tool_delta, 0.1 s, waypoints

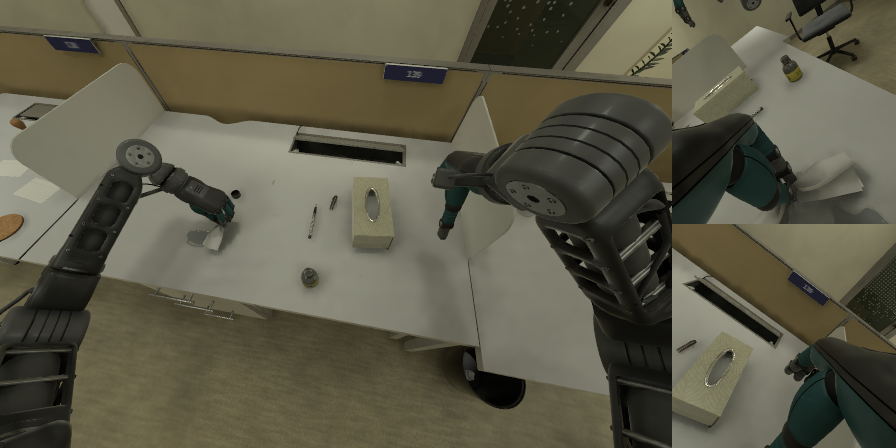R 186 319 238, 0 100 0, 18 0 98, 96, tips 15 -12 123, 21 106 124, 4 106 125, -13 107 122. L -314 525 330, 0 100 0, -98 0 18, 0, tips 15 -38 125, 21 -51 126, 3 -49 125, -12 -47 122. Base. Head 10 58. Camera 1320, 0 85 52, 100 0 0

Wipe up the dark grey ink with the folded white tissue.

R500500500 L499502507500500500500t502485495i499510496m501504498r500500500 B500500500
